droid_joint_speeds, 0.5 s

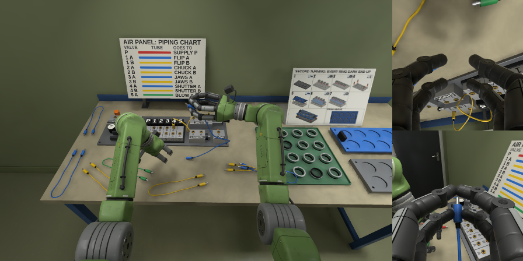R joints 3 17 31 69 107 -92 56, 653 11 327, 33 94 -5, 94 -33 0, 0, tips 19 -7 146, 18 5 146, -18 12 147, -18 -12 147. L joints 0 -7 67 52 50 -114 -84, 600 142 107, 30 -21 -93, 57 82 0, 26, tips 18 21 147, 18 -21 147, -18 -21 147, -18 21 147. Torso joints 776. Base. Head 0 46. Camera 116 0 744, 70 0 -72, 0 -100 0

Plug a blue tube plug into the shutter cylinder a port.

[-0.10, 0.08, -0.15, -0.06, 0.56, 0.34, -0.50, 1.00, 0.000, 0.000, 0.000, 0.000, 0.000, 0.000, 0.000, 0.000, 0.000, 0.000, 0.000, 0.000, 0.00, 0.00, 0.00, 0.00, 0.00, 0.00, 0.00, 0.79, 0.000, 0.000, 0.000, 0.000, 0.000, 0.000, 0.000, 0.000, 0.000, 0.000, 0.000, 0.000, 0.000, 0.000, 0.000, 0.000, 0.00, 0.00]
